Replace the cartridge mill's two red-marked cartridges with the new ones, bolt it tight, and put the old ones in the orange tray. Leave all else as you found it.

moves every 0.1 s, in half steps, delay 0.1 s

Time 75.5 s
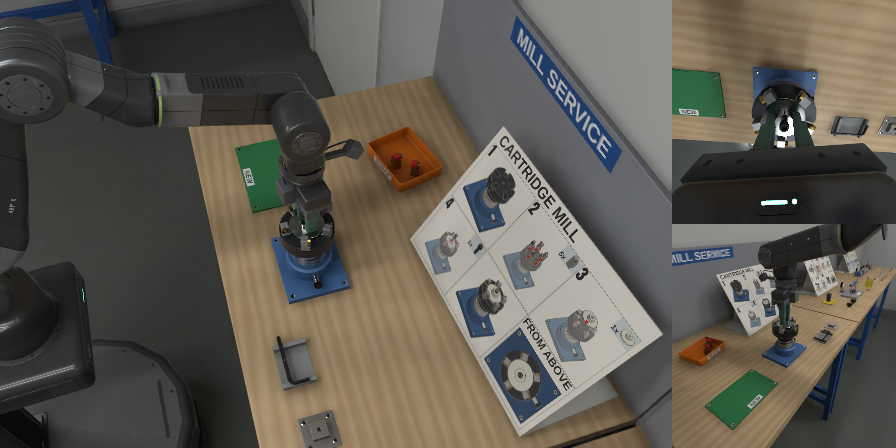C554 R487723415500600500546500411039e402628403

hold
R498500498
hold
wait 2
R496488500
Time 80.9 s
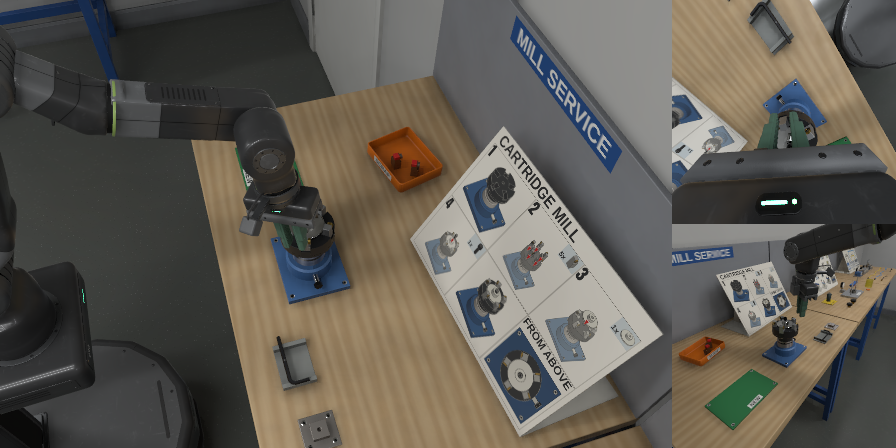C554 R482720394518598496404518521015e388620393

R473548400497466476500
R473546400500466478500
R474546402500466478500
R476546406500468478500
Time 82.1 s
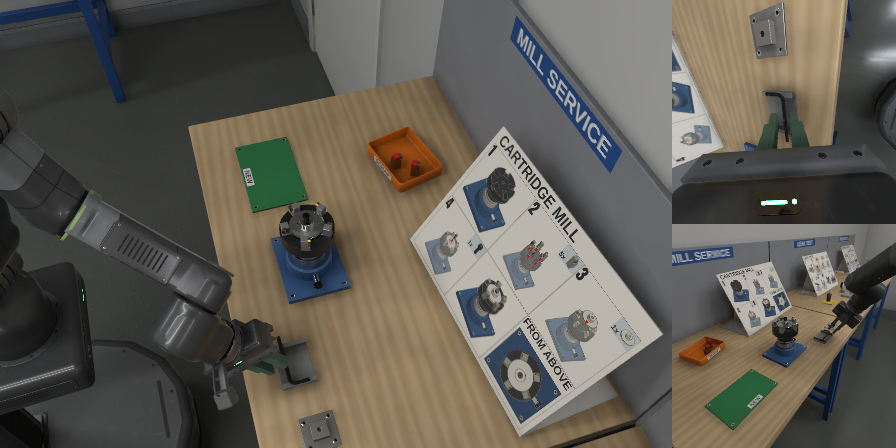C554 R476746357548586515417550474015e394623375

hold
hold
hold
R498498502
hold
R498498502
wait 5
R506514503500498500500
R515530506
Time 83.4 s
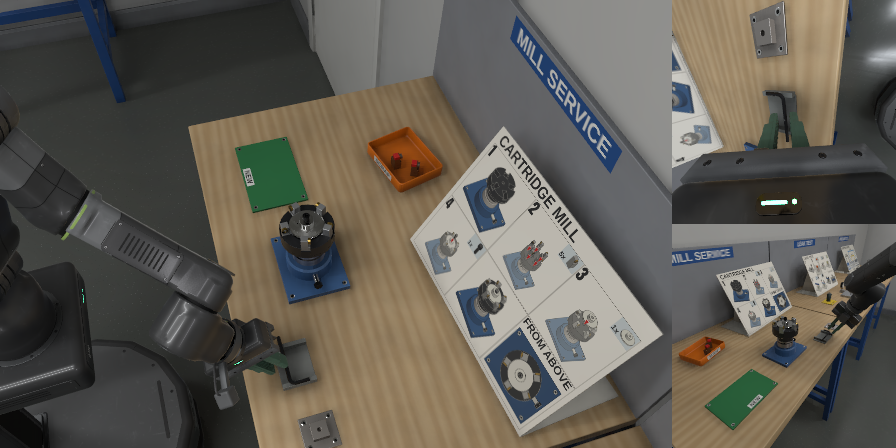C554 R476746358548587515417550474015e394623375

R517534506
R513526505
R504512504
R500502502
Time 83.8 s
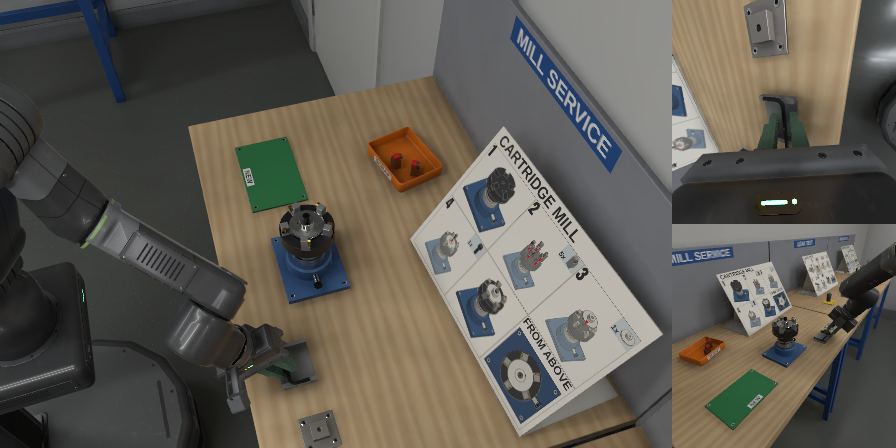C554 R479753359548587515417550474015e401627374

hold
R498498502500500500484
hold
hold
hold
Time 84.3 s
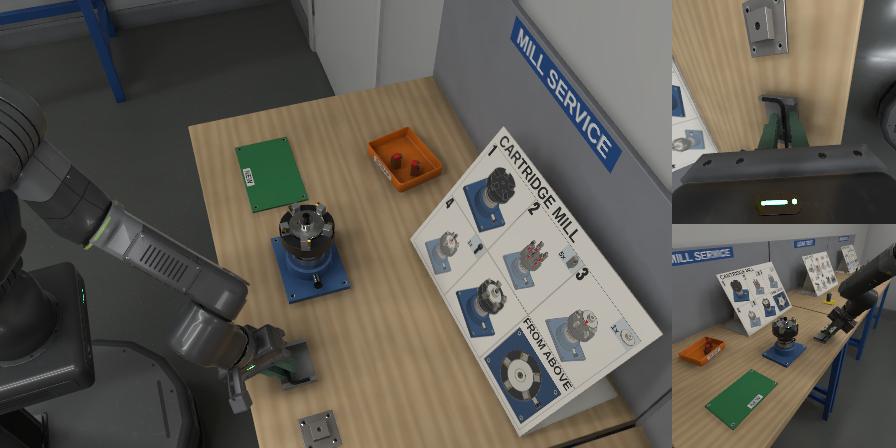C554 R480753359548587515417550474006e401627374

hold
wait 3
R498484500
R496464502498496504500
R491434513490474521500
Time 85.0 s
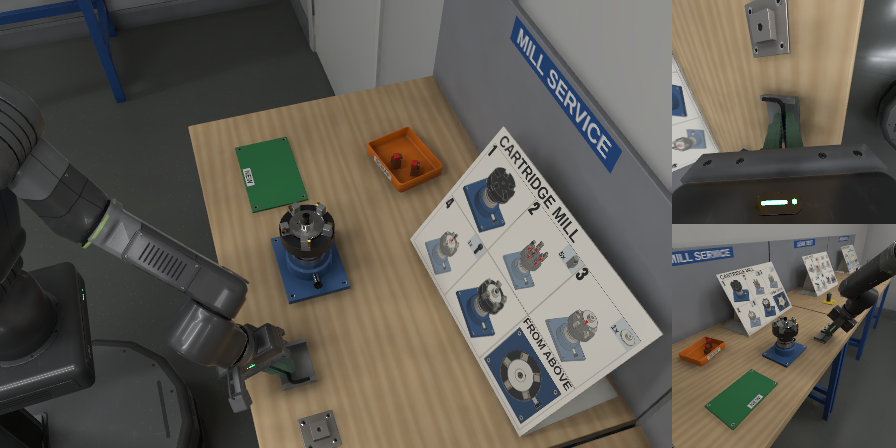C554 R480750359546587515417549473005e399626375

R487412526480454540500
R486404538469442550500
R485406552461436552500
R487418572453434549500
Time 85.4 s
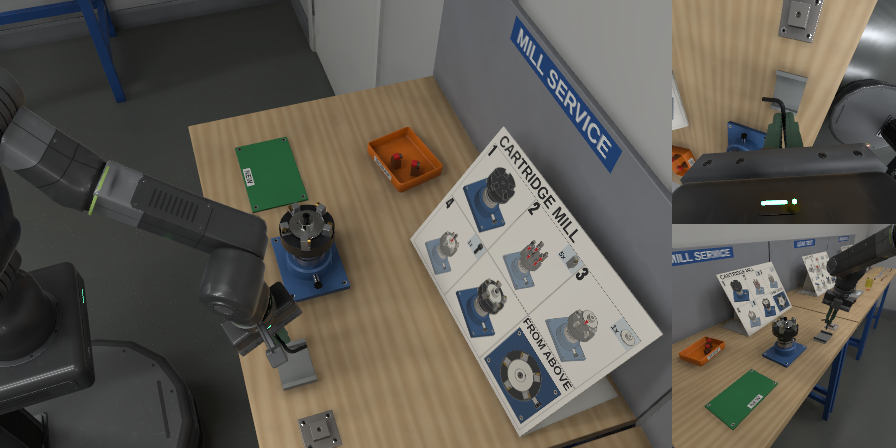C554 R477733365515598510423518439005e395623380

R489430590446432544500
R492436599442432536500
R497438601439432529500
R503436600436434521500
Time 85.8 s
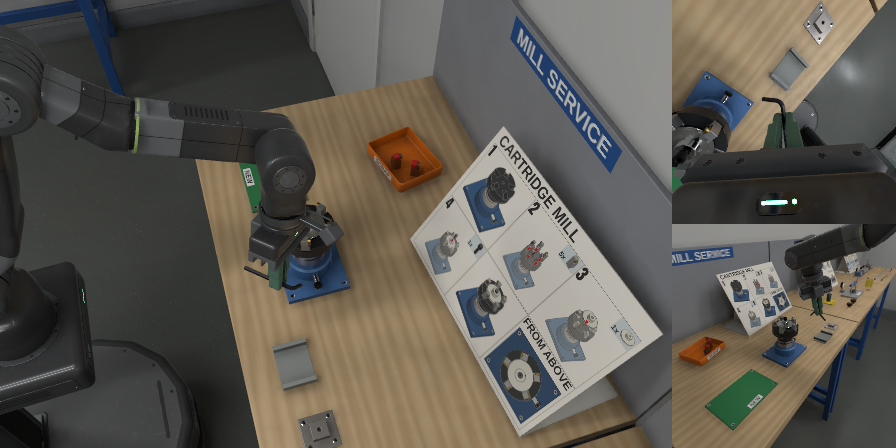C554 R476718384489595470463468413005e398625395

R507436602435434513500
R511438599436436505500
R509448590439438498500
R511478561449448493500
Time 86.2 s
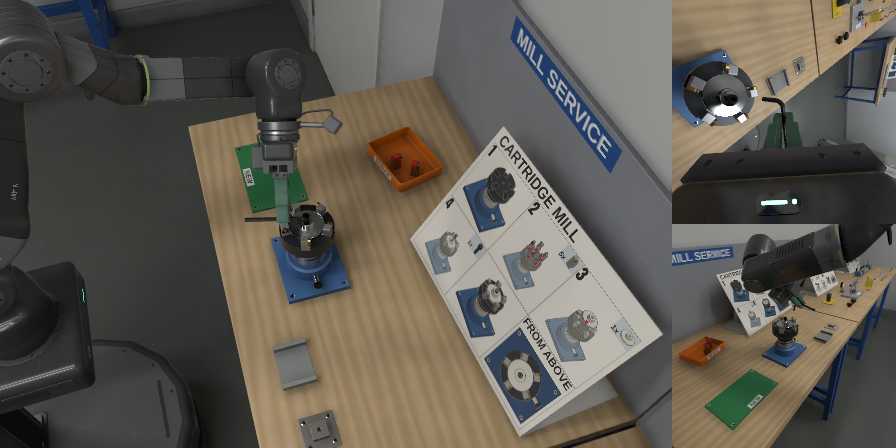C554 R479704405507569428506428431005e397628412

R508510533461460492500
R505526512477476494500
R500524502
hold
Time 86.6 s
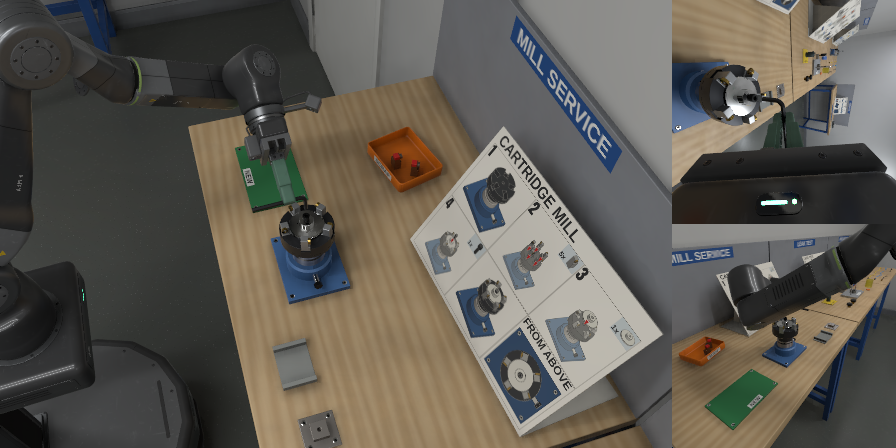C554 R480706412529549418517413454005e396630420

R498502498
R498500498
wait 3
R500498496
hold
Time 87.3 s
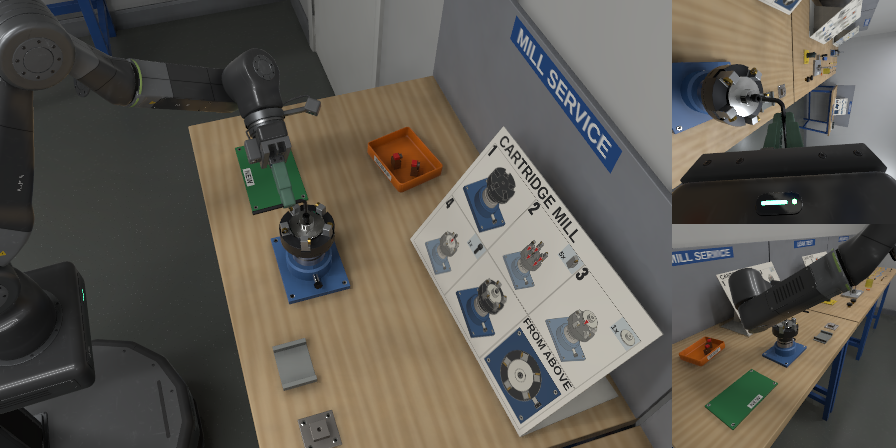C554 R480707412529550418517413453005e396631421

hold
R498500498
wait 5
R498500498500502500500
R498506498500504500500
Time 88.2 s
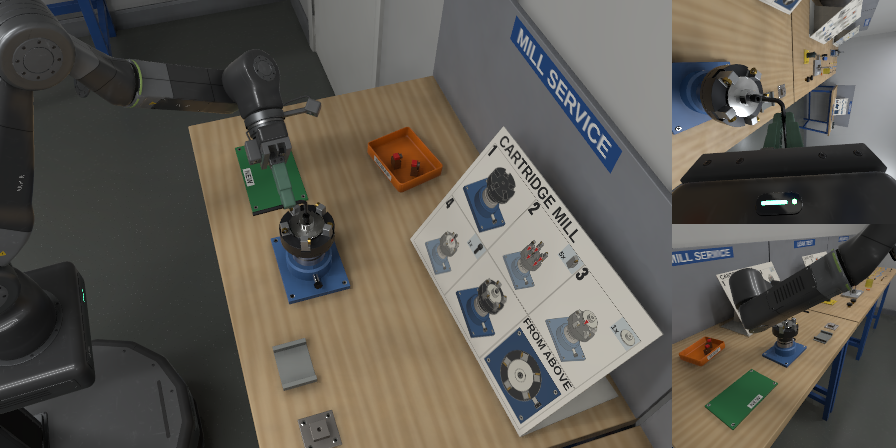C554 R480707412529550418517413453005e396631421

R498508500500506500500
R498508500
R498506498
R498506496
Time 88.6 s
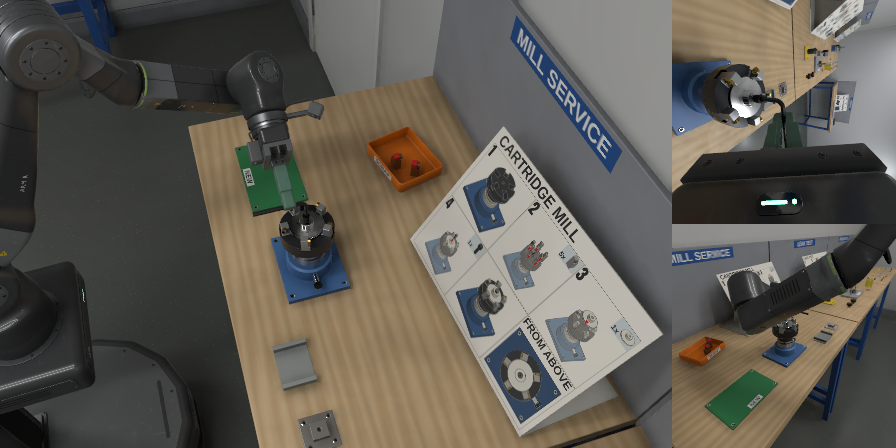C554 R480709412526550417516413453005e398632422

R498504498
R498504498
R498504498
R498504498
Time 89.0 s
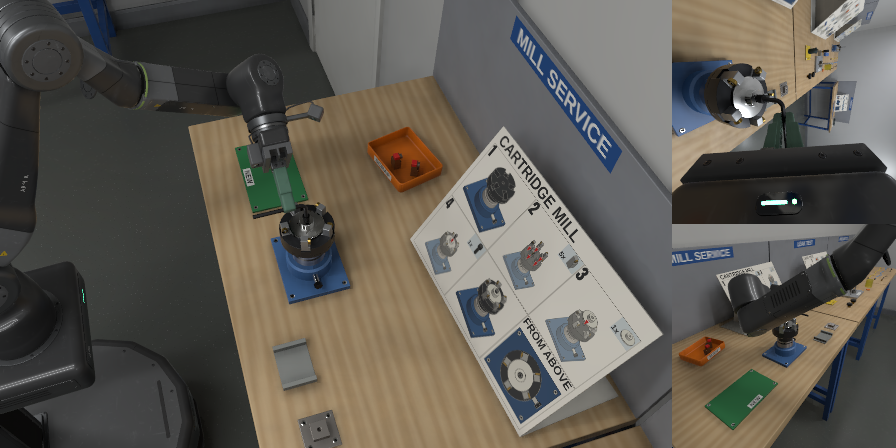C554 R480711412527550417516413453005e398632422

hold
hold
R498500498500500500514
R498500498500500500511
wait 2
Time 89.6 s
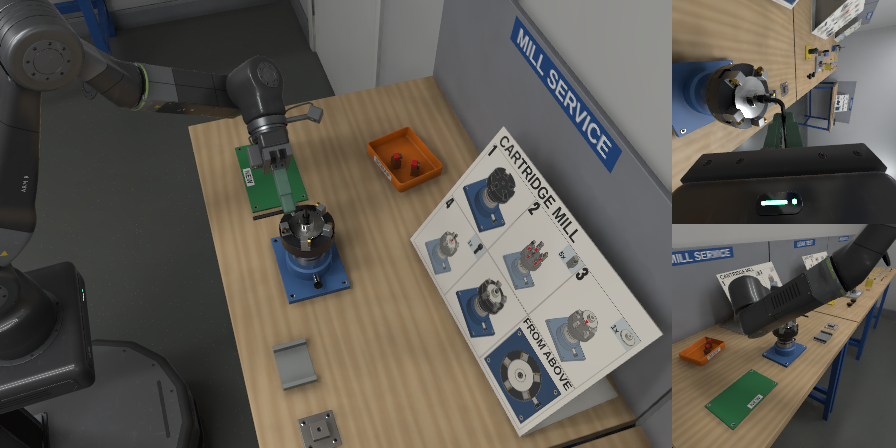C554 R480711412527549417515413453005e398632422

hold
hold
hold
R496494504
R495490513
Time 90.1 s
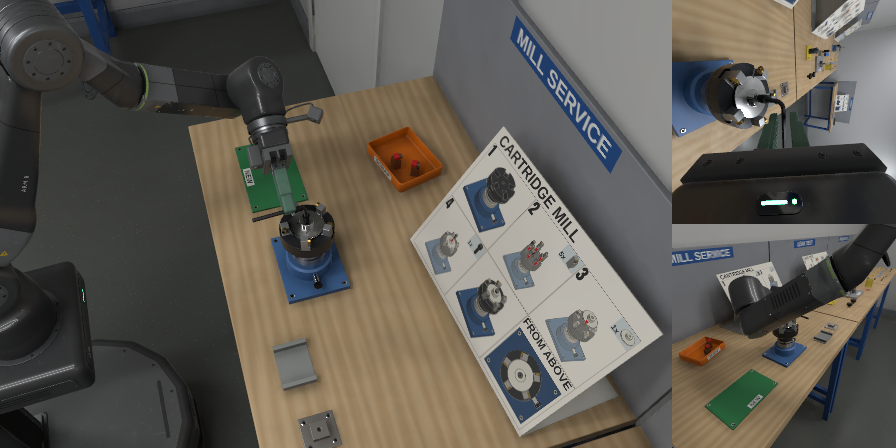C554 R480711412527550417516413453016e398632422

R490484523
R487478532502500500484
R485476526510500503500
R485476514521500508500
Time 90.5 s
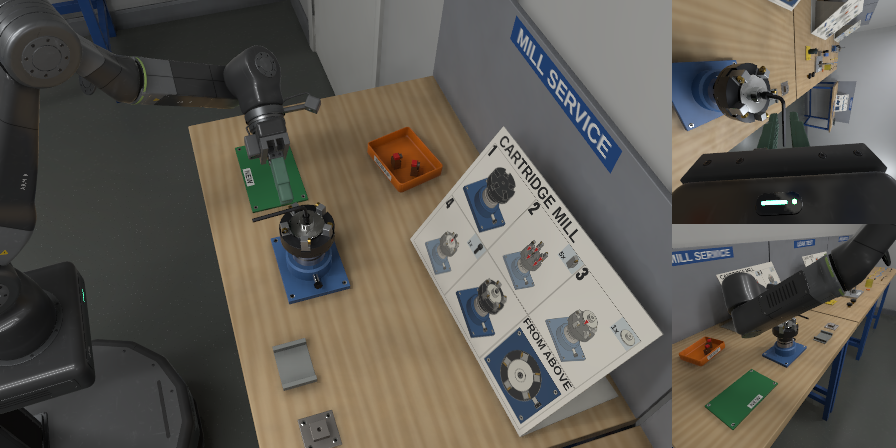C554 R478708417527551418516414452016e395631423

R489478487542500514500
R492482465565502521500
R499490452577502526500
R507500449581500526500
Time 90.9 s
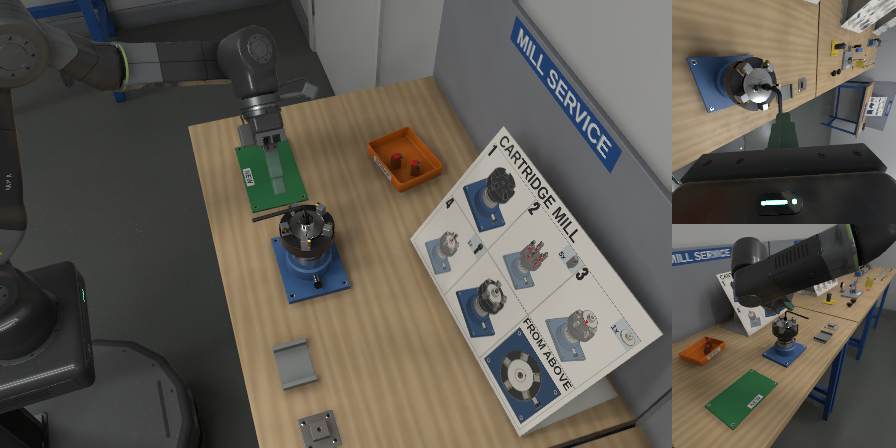C554 R476704414518580442524440424000e388623409

R513504454575500522500
R514506460566500519500
R511526475548500515500
R509548489529500509500
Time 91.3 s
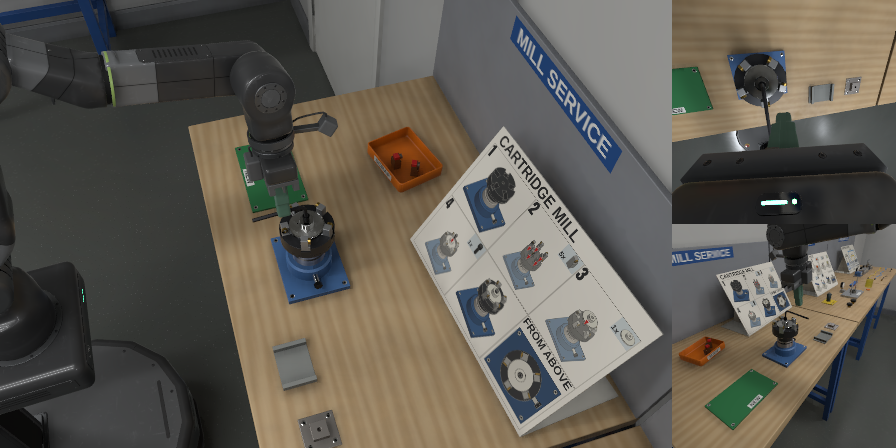C554 R479705405505599486530485406000e388621399

R506552501513500505500
R502542504504500502500
R491524509
R478508516
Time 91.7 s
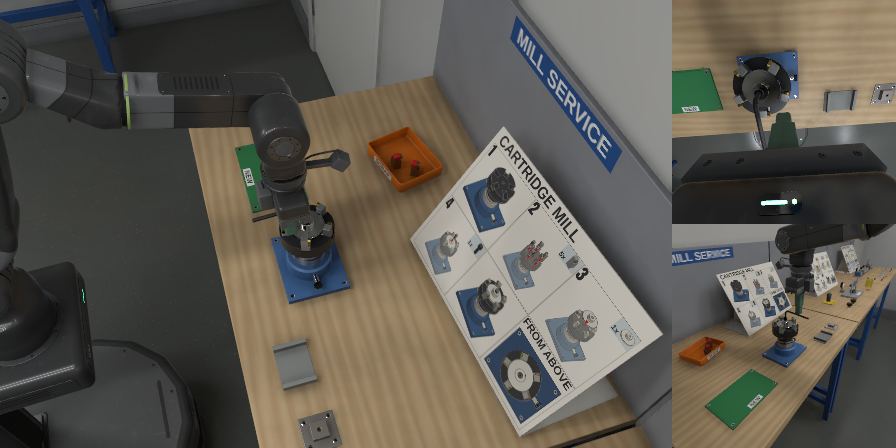C554 R480716404500600500530500405000e394623397

R471498529
R472498539
R483498552
R497500567
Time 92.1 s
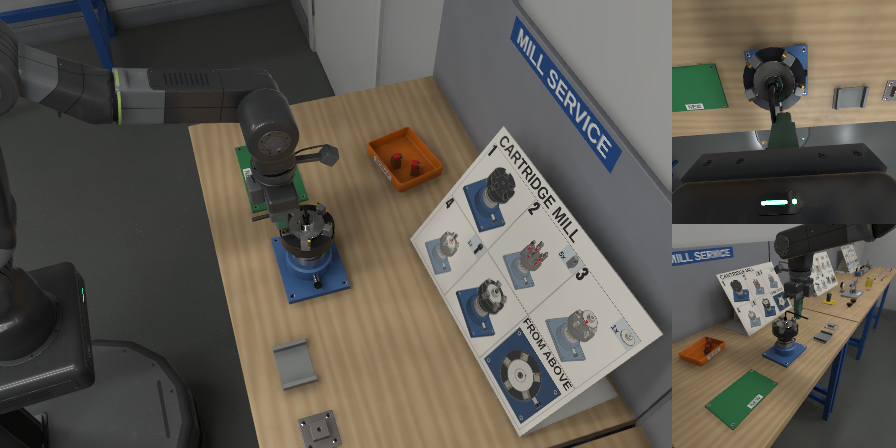C554 R475716411501600500530500405000e390622400

R526500572
R557498566
R582500532
R592500492
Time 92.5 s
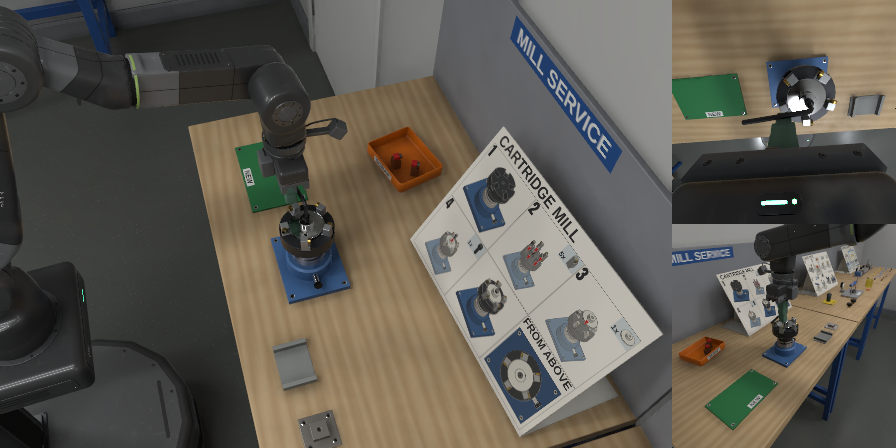C554 R482716424501600500530500405000e396626405

R575498448
R544498417
R498496408
R457498414
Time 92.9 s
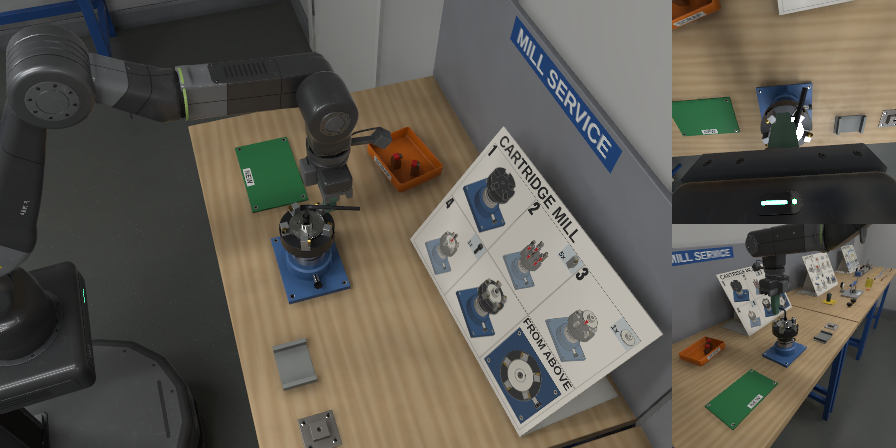C554 R497716416500600500530500405000e408633404

R424498448
R406498486
R413498533
R435498569
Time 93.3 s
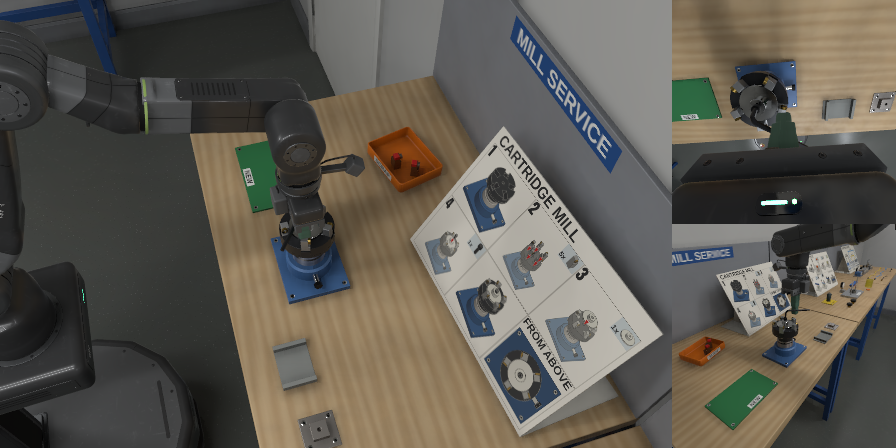C554 R483716404501600500530500405000e396625398

R477500589
R520500590
R560500568
R584500535
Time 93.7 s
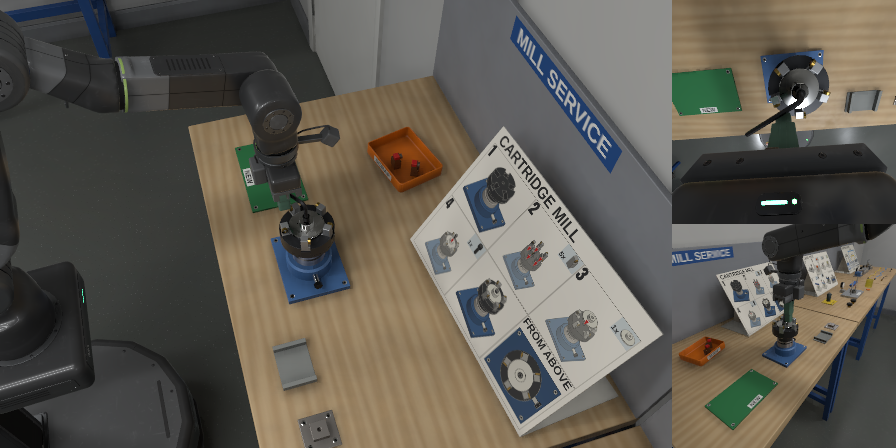C554 R480716423501600500530499405000e397626405

R587500487
R575498444
R539496415
R502498407
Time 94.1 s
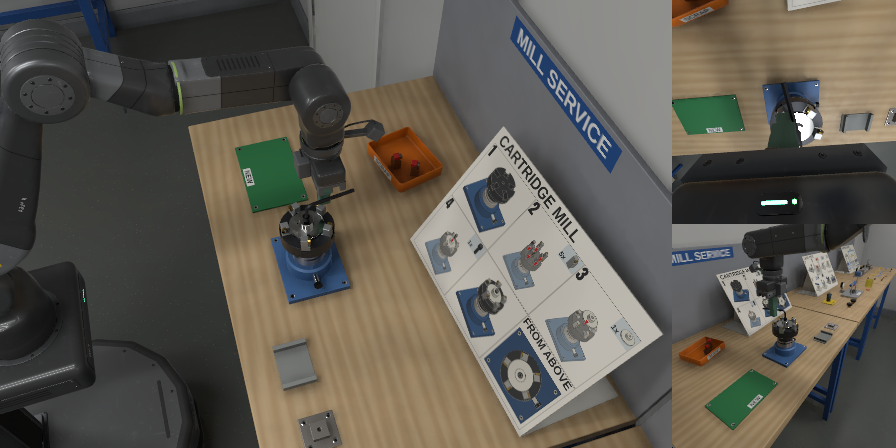C554 R496716420500600500530500405000e407632406

R485498433
R491498473
hold
hold
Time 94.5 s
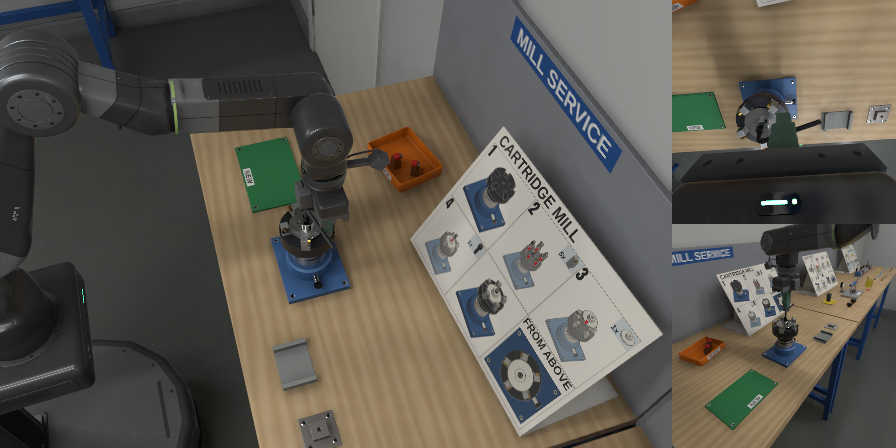C554 R495716407501600500530500405000e407631400

hold
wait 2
R496498500
hold
hold
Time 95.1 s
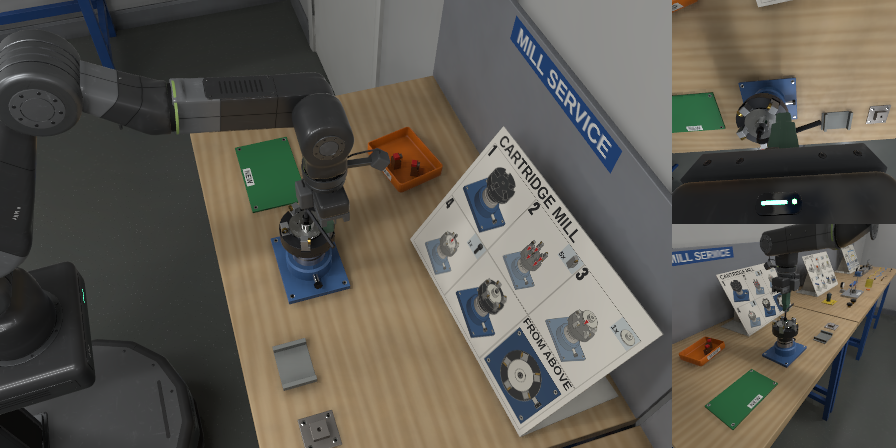C554 R495716407501600500530500405000e407631400

R498498500
hold
R483498494
R446498480
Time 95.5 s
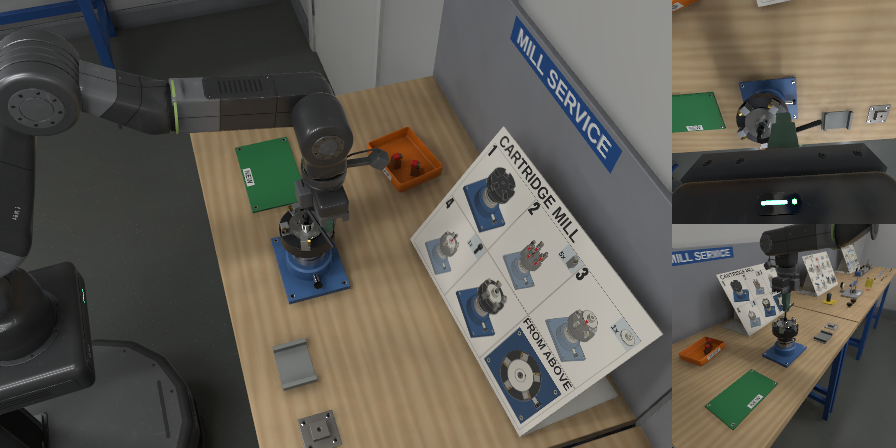C554 R494716407500600500530500405000e406630400

R416496481
R407496512500498500500
R423498552
R459500585
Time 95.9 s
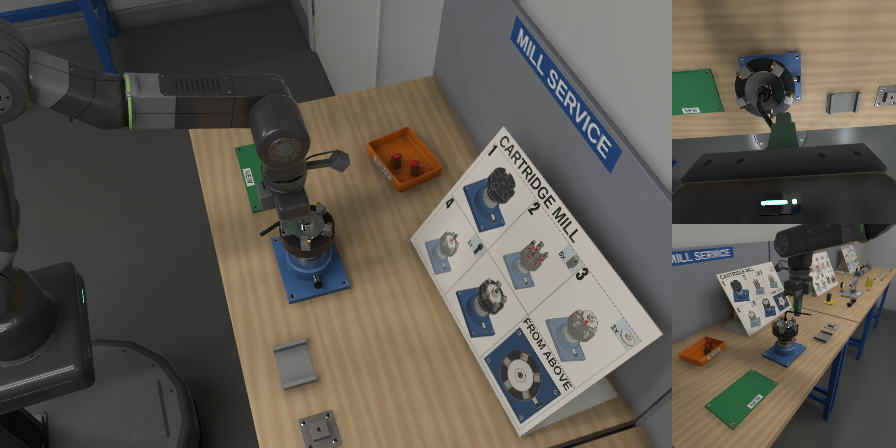C554 R479716407501600500531500405000e394624398

R502500592
R545500580
R576500548
R589500505
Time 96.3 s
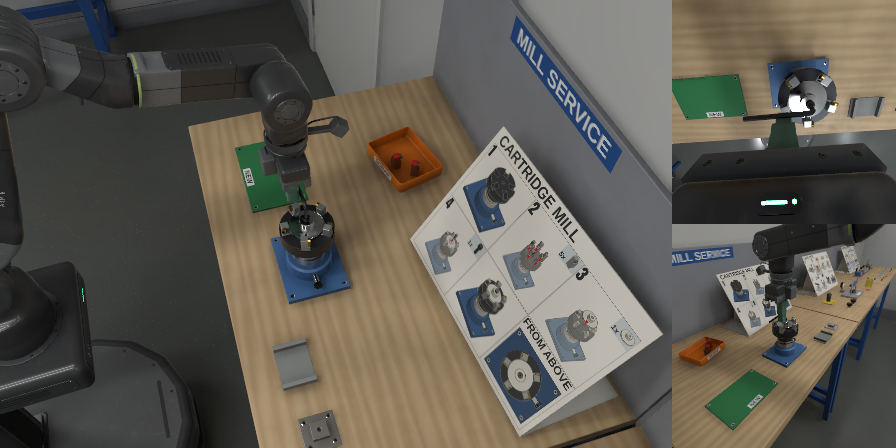C554 R485716426500600499531499405000e399628406

R583500463
R554498426
R516498408
R470496411
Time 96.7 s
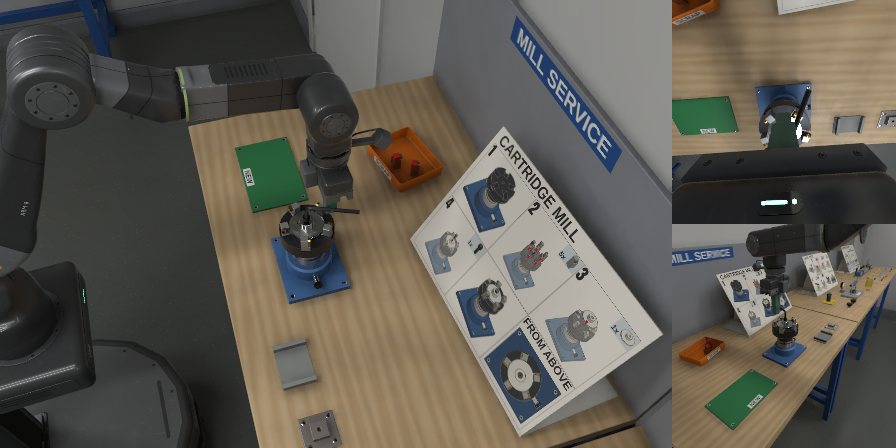C554 R497716415500600500531500405000e408633405

R433498435
R409498475
R409498516
R428498558
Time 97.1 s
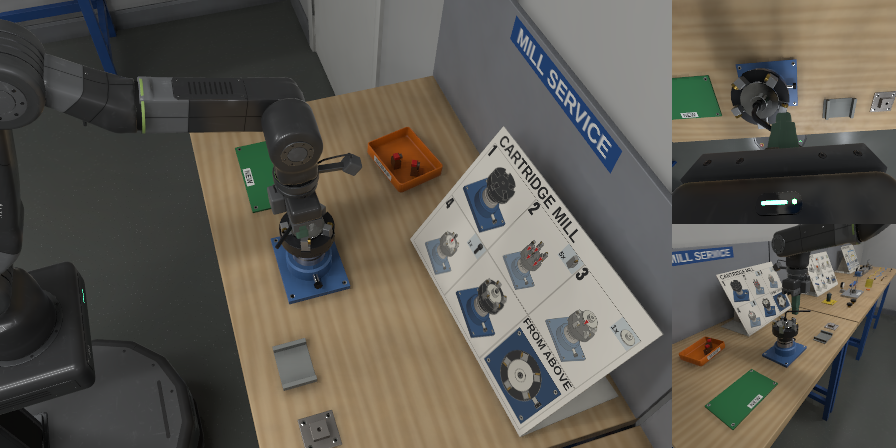C554 R480716406501600500531500405000e394624398

R459500585
R502500598
R545498588
R585500557
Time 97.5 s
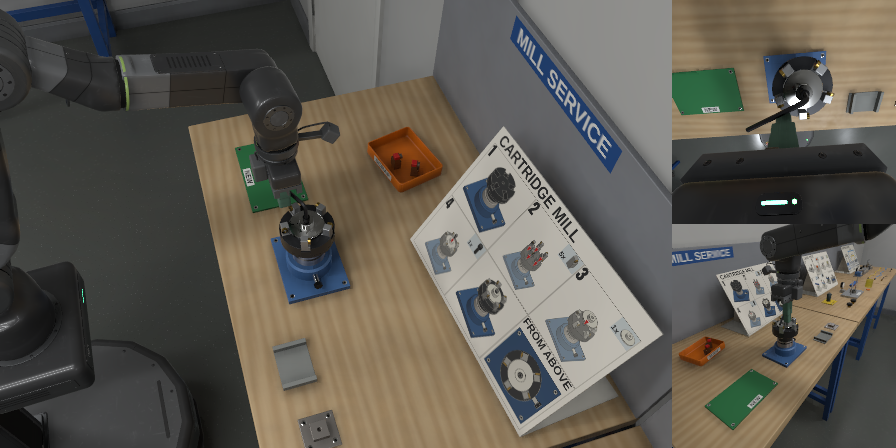C554 R480716425501600500531499405000e395625405

R604500513
R604500455
R579498411
R534498388
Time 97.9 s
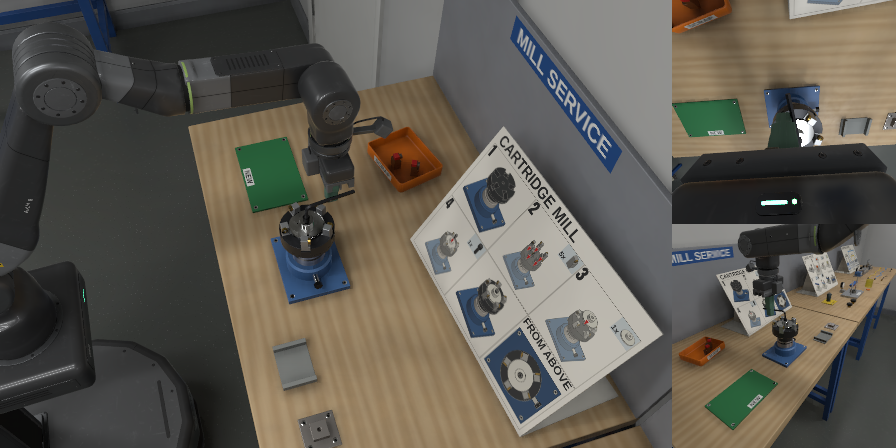C554 R499716421500600500531500405000e409634408

R488498391
R450496409
R427496435
R416498463
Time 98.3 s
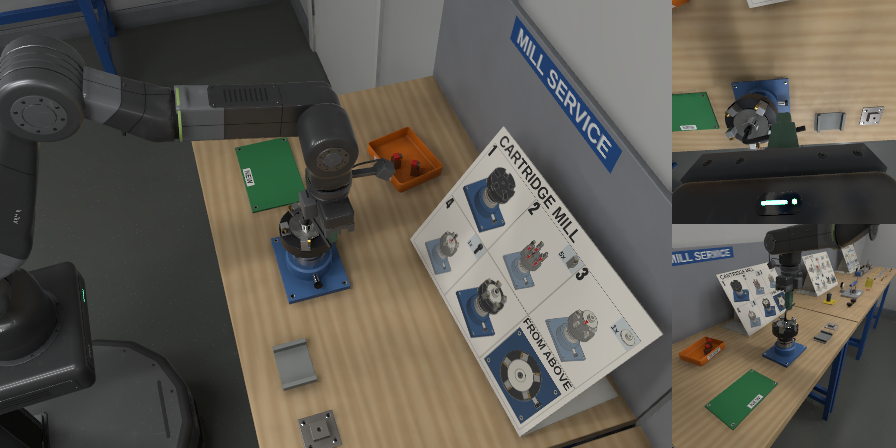C554 R493716399501600501531500405000e404629397

R414500489
R420498506
R428498520
R437498529
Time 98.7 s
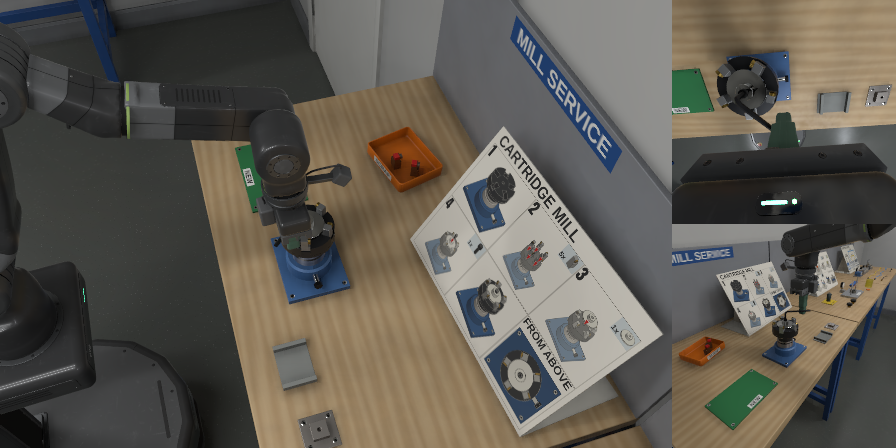C554 R479716400502600500531500405000e391622395

R445498534
R453500535
R462500536
R466500536
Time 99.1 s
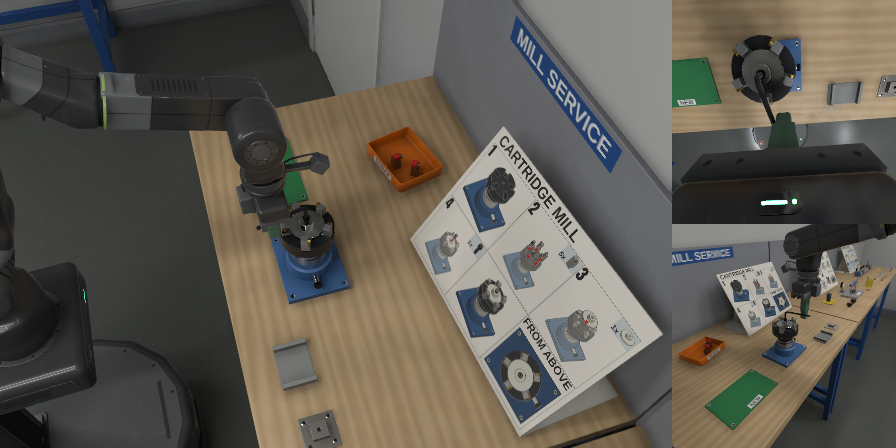C554 R473716405502600500531499405000e387620396

R472500535
R473500531
R475500527
R476500523
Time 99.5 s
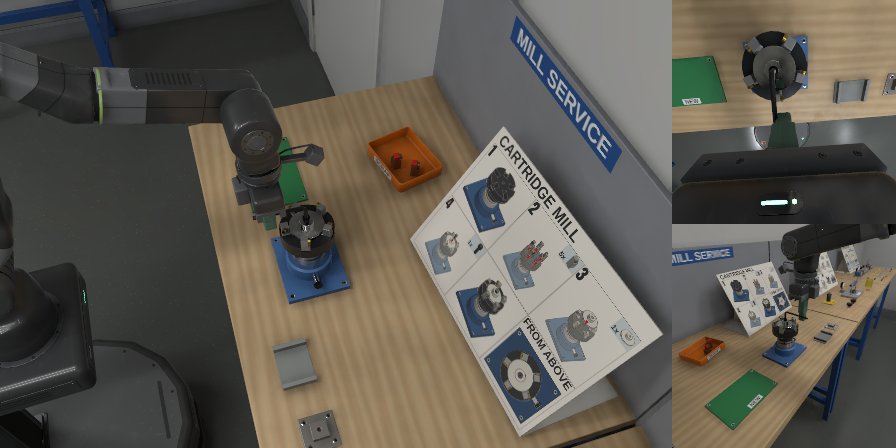C554 R471716408503600499530498405000e385620397

R478500520
hold
hold
hold
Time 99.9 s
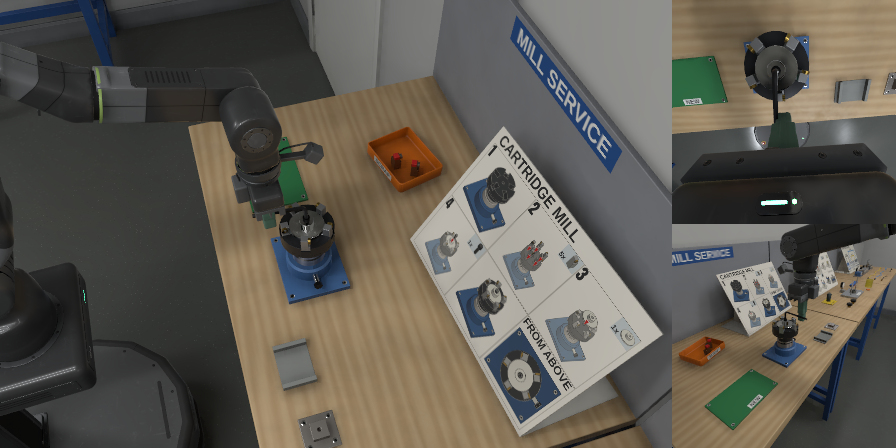C554 R471716409503600499530498405000e385620398

hold
R486498501
R493492487
R498470482
R506450483498498500500
